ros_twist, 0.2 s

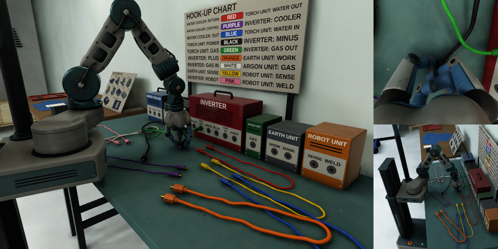R 487 168 24, 12 15 -98, 79 -61 0, 17, tips 0 -12 156, -13 0 126, 0 24 161, 24 0 96. Base. Camera 138 -742 391, 37 88 -28, 92 -39 -2

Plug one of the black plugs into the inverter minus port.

twist: {linear: {x: -0.033, y: -0.030, z: 0.004}, angular: {x: -0.05, y: 0.02, z: 1.07}}
gripper: {position: 0.002}
thumb: {thumb_x: 0.000, thumb_y: 0.000, thumb_z: 0.000}
index: {index_x: 0.000, index_y: 0.000, index_z: 0.000}
middle: {middle_x: 0.000, middle_y: 0.000, middle_z: 0.000}
ring: {ring_x: 0.000, ring_y: 0.000, ring_z: 0.000}
cmd_vel: {linear: {x: 0.000, y: 0.000}, angular: {z: 0.00}}
